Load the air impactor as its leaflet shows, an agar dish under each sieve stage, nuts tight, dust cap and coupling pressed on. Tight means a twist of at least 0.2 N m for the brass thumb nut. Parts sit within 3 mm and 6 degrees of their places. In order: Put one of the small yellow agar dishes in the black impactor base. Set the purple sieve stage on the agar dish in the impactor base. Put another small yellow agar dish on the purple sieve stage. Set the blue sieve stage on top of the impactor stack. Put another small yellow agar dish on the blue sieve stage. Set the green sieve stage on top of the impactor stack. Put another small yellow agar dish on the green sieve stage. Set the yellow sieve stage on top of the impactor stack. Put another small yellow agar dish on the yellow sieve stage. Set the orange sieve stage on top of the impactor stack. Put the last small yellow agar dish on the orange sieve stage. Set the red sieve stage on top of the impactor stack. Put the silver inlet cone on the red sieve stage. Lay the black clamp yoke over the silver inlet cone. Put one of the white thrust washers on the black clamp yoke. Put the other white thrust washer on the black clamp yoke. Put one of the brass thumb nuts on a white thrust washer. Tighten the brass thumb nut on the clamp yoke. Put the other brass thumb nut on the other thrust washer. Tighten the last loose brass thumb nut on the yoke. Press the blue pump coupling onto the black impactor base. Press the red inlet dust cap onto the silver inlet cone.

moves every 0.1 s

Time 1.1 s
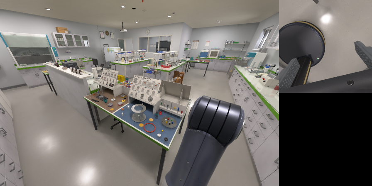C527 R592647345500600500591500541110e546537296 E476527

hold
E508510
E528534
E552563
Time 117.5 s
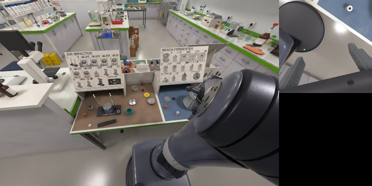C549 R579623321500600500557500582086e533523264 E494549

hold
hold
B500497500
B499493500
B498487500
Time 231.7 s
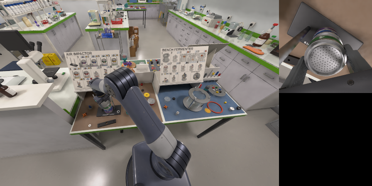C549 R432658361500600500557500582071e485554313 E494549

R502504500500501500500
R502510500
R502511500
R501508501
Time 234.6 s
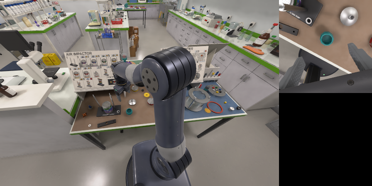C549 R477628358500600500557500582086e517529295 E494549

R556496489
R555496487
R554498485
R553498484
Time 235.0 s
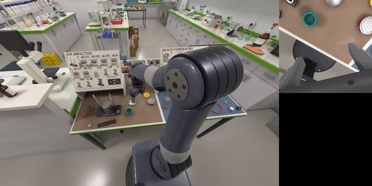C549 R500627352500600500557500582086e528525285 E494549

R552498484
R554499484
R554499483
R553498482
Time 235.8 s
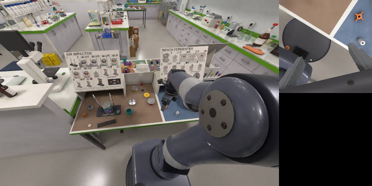C549 R546625336499600500557500582086e535523264 E494549

R553498477
R552497475
R550496476
R547497478
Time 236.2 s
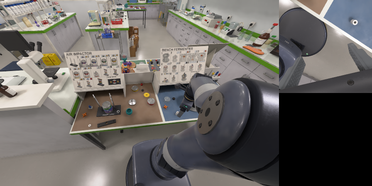C549 R568624325499600501557500582086e532523262 E494549

R537499484
R526499489
R514499495
hold
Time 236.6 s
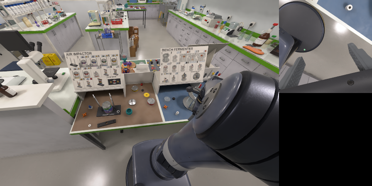C549 R579623320500600500557500582086e532523264 E494549

hold
hold
hold
hold
R500501501
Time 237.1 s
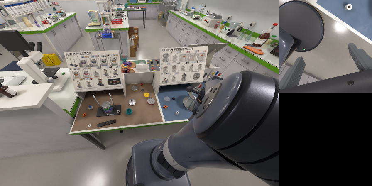C549 R579623320500600500557500582086e532523264 E494549

hold
hold
hold
B500499500
B499495500
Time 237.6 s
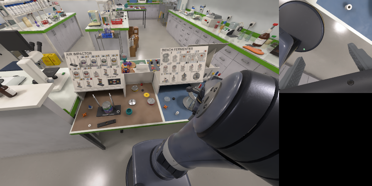C549 R579624320500600500557500582086e533523264 E494549

B499490500
B498484500
B497478500
B497473500
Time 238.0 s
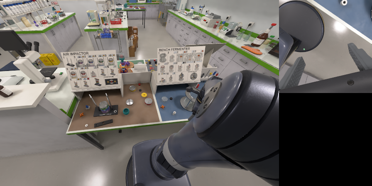C549 R579623320500600500557500582086e531523264 E494549

B496468500
B496464500
B495458499
B494454499
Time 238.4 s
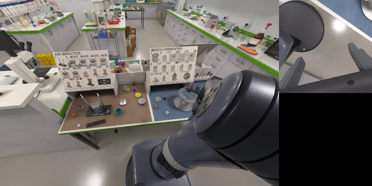C549 R579624320500600500557500582086e530523264 E494549

B494450500
B494446500
B493443500
B492439500
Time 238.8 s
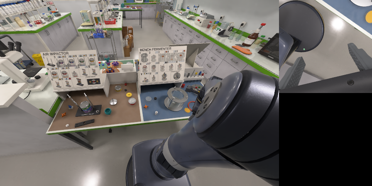C549 R579624320500600500557500582086e529523264 E494549

B492435499
B492433499
B492432500
B491430500
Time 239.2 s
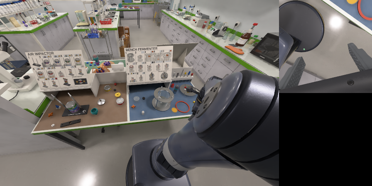C549 R579624320500600500557500582086e529523264 E494549

B491428499
B491427499
B491426500
B491425500
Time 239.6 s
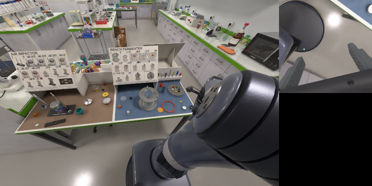C549 R579624320500600500557500582086e528523264 E494549

B491427499
B491427499
R500500500 B491429500
B492431500
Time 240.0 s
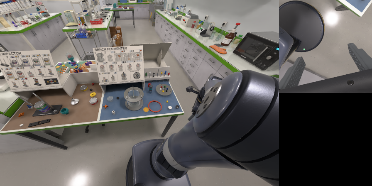C549 R579624320500600500557500582086e529523264 E494549

B492432500
B492433499
B492436499
B492439500
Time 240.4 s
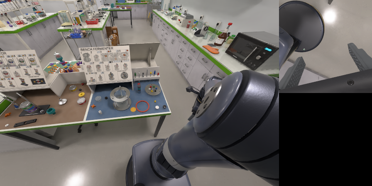C549 R579624320500600500557500582086e529523264 E494549

B493443500
B494447500
B494451500
B494455500
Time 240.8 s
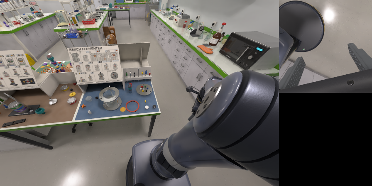C549 R579624320500600500557500582086e530523264 E494549

B495459499
B496464499
B496469500
B497475500
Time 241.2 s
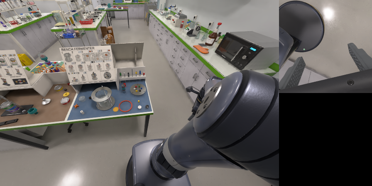C549 R579624320500600500557500582086e531523264 E494549

B498480500
B498485500
B499490500
hold
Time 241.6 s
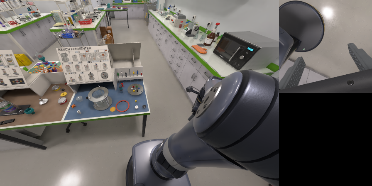C549 R579624320500600500557500582086e532523264 E494549

B500497503
B499494509
B500488516
B500483522
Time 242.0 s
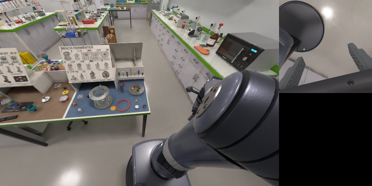C549 R579624320500600500557500582086e532523264 E494549

B500478529
B500472536
B501467542
B501464547
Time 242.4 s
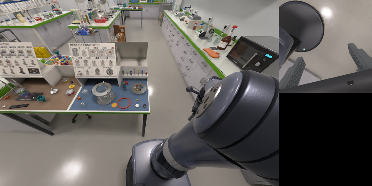C549 R579624320500600500557500582086e531523264 E494549

B501459554
B501456558
B501452562
B502448567
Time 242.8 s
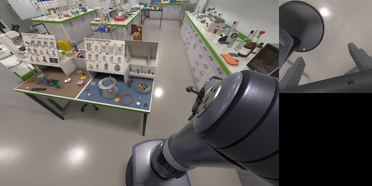C549 R579624320500600500557500582086e530523264 E494549

B503445572
B503443576
B503441578
B503439580
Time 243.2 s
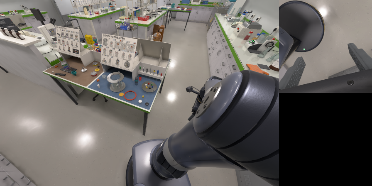C549 R579623320500600500557500582086e530523264 E494549

B503436583
B503435584
B503435585
B504436584
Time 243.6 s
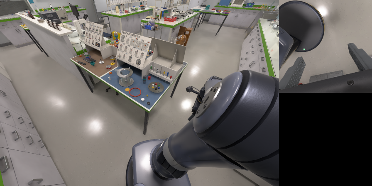C549 R579624320500600500557500582086e529523264 E494549

B504436584
B503436584
B503437582
B503439579
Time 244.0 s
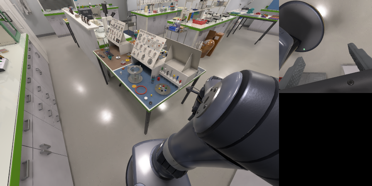C549 R579624321500600500557500582086e529523264 E494549

B503441577
B503443575
B502447570
B502449566
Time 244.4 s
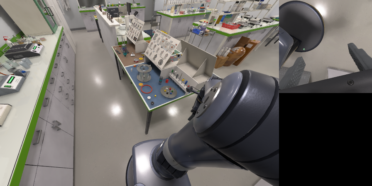C549 R579624320500600500557500582086e530523264 E494549

B502453561
B501457556
B501461551
B501466545
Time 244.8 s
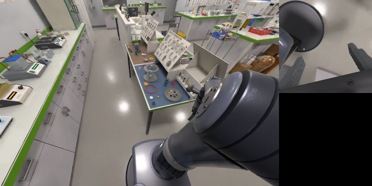C549 R579624320500600500557500582086e531523264 E494549

B500470539
B500475533
B500479528
B500485520
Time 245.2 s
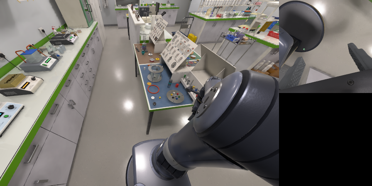C549 R579624320500600500557500582086e532523264 E494549

B500490513
B500495507
B500497502
B500495500
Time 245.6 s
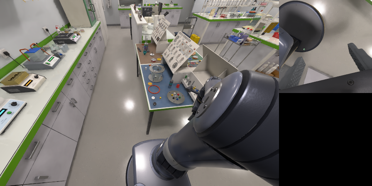C549 R579624320500600500557500582086e533523264 E494549

B500490499
B500485500
B500480500
B500476500
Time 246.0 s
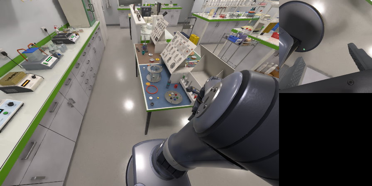C549 R579624320500600500557500582086e531523264 E494549

B500471500
B500467500
B500462500
B500458500
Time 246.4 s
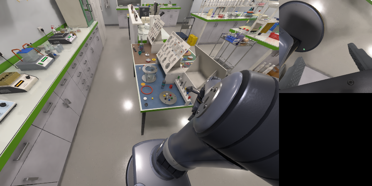C549 R579624320500600500557500582086e530523264 E494549

B500455500
B500450500
B500446499
B500443499
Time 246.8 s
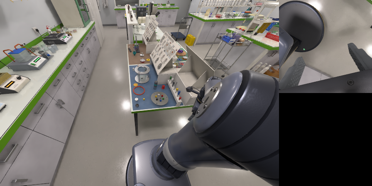C549 R579624320500600500557500582086e530523264 E494549

B500440500
B500437500
B500435500
B500433500
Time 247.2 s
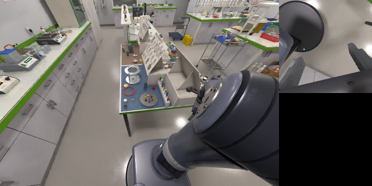C549 R579624320500600500557500582086e529523264 E494549

B500430500
B500428500
B500427500
B500426500
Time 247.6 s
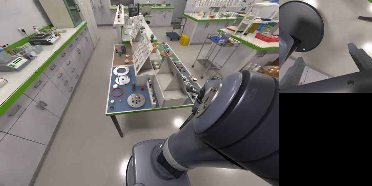C549 R579624320500600500557500582086e528523263 E494549

B500426500
B500425500
B500425500
B500425500
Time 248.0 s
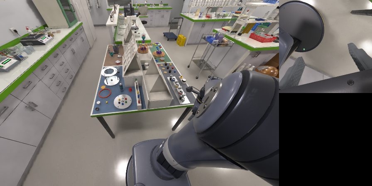C549 R579624320500600500557500582086e528523263 E494549

B500425500
B500427500
B500427500
B500428499
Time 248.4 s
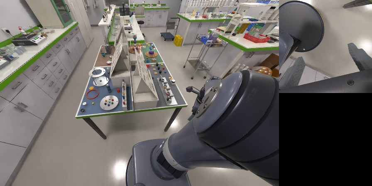C549 R579624320500600500557500582086e529523263 E494549

B500430499
B500432500
B500435500
B500437500
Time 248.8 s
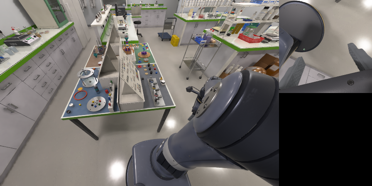C549 R579624320500600500557500582086e529523264 E494549

B500440500
B500443500
B500447500
B500450500
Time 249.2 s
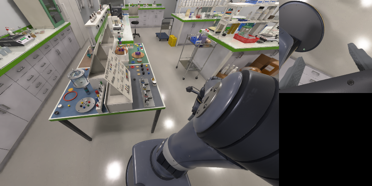C549 R579624320500600500557500582086e530523264 E494549

B500453500
B500457500
B500462500
B500467500
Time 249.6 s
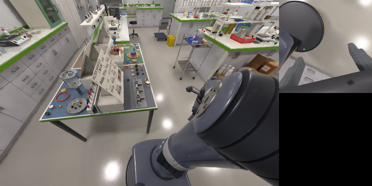C549 R579624320500600500557500582086e530523264 E494549

B500471500
B500475500
B500480500
B500484500
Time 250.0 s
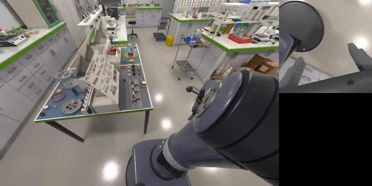C549 R579624320500600500557500582086e532523264 E494549

B500489500
B500494500
B500497501
B500496505
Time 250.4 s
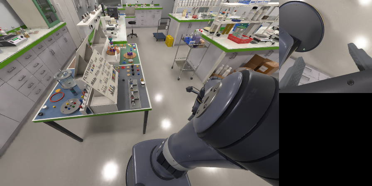C549 R579624320500600500557500582086e532523264 E494549

B500492512
B500486519
B501481526
B502476532
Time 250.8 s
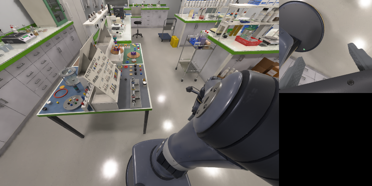C549 R579624320500600500557500582086e532523264 E494549

B502472538
B502468544
B502463550
B503459556
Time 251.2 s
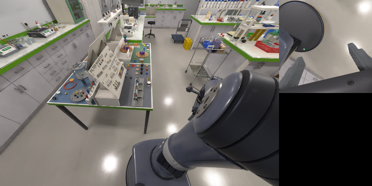C549 R579623320500600500557500582086e533523264 E494549

B503455561
B504452565
B504449568
B505446573
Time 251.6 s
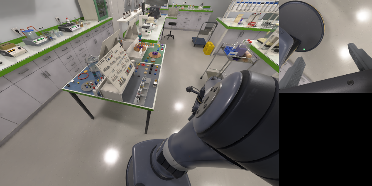C549 R579624320500600500557500582086e530523264 E494549

B505444576
B506442578
B506440581
B506438584
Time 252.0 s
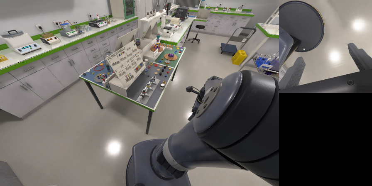C549 R579624320500600500557500582086e530523264 E494549

B506438584
B506438584
B506438584
B506439584
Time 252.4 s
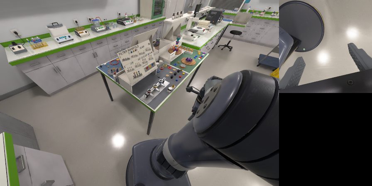C549 R579624320500600500557500582086e530523264 E494549

B507438584
B506440581
B506442579
B505444576
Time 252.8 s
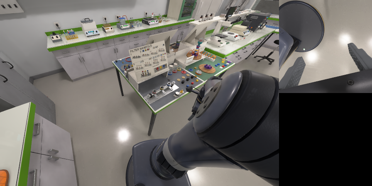C549 R579624321500600500557500582086e530523264 E494549

B505445574
B504449570
B504452565
B504455560
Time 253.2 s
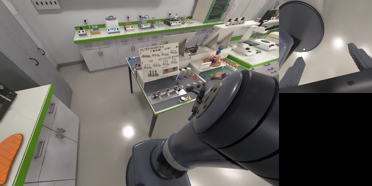C549 R579624320500600500557500582086e530523264 E494549

B503459556
B503463551
B502467545
B502471539
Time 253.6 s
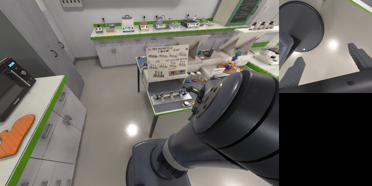C549 R579624320500600500557500582086e531523264 E494549

B501476532
B501480527
B501485520
B500491513
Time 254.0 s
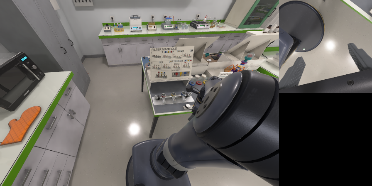C549 R579624320500600500557500582086e532523264 E494549

B500496506
hold
hold
hold
hold
